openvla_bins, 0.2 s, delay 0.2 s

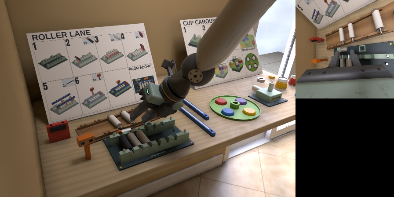R -23 53 655, -62 53 58, 76 22 61, 32. Base. Camera 425, 1 -88 -47

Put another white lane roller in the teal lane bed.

107 122 146 138 130 111 75 128 128 128
